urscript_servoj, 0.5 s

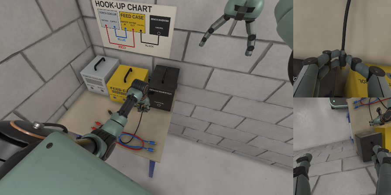R joints 110 -22 3 8 -111 -66, 624 4 1372, -1 0 -100, 0 100 0, 126, tips 0 -75 146, 12 74 147, -12 74 147. L joints 19 8 81 6 -93 -74, 549 295 896, 12 2 -99, -30 95 -2, 10, tips 0 15 144, 12 -12 146, -12 -12 146. Torso joints 846. Base. Camera 123 38 1603, 57 31 -77, 47 -88 0
servoj([1.9163, -0.3881, 0.0441, 0.1361, -1.9359, -1.1546]) # right
rq_move(0) # right
set_thumb([0.000, -0.075, 0.146]) # right
set_index([0.012, 0.074, 0.147]) # right
set_middle([-0.012, 0.074, 0.147]) # right
servoj([0.3280, 0.1320, 1.4185, 0.1102, -1.6207, -1.2877]) # left
rq_move(234) # left
set_thumb([0.000, 0.015, 0.144]) # left
set_index([0.012, -0.012, 0.146]) # left
set_middle([-0.012, -0.012, 0.146]) # left
set_torso([0.846])
set_base([0.000, 0.000, 0.0000])

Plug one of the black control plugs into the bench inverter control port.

servoj([1.9131, -0.3891, 0.0497, 0.1353, -1.9383, -1.1533]) # right
servoj([0.4784, -0.0557, 1.1706, -0.0704, -1.5316, -1.3633]) # left
rq_move(255) # left
set_thumb([0.000, -0.003, 0.136]) # left
set_index([0.012, 0.004, 0.139]) # left
set_middle([-0.012, 0.003, 0.140]) # left
set_base([0.000, 0.000, 0.0001])
